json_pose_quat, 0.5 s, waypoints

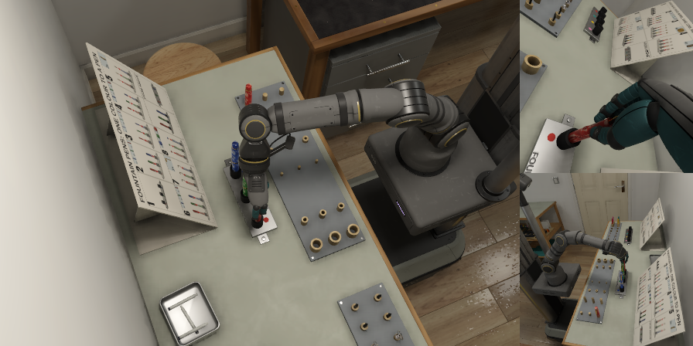R 560 47 965, 0 0 -100, 37 93 0, 5, tips 13 30 104, 18 47 105, 3 47 105. Base. Camera 776 476 2148, -19 -39 -90, -92 38 3
{"arm": {"position": [0.560, 0.047, 0.965], "rotation": [0.002, -0.186, -0.983, 0.000], "gripper": 0.005, "thumb": [0.013, 0.030, 0.104], "index": [0.018, 0.047, 0.105], "middle": [0.003, 0.047, 0.105]}, "base": [0.000, 0.000, 0.000]}

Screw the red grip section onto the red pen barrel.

{"arm": {"position": [0.560, 0.046, 0.964], "rotation": [-0.001, -0.559, -0.829, -0.001], "gripper": 0.000, "thumb": [0.012, 0.039, 0.101], "index": [0.018, 0.041, 0.103], "middle": [0.003, 0.044, 0.104]}}
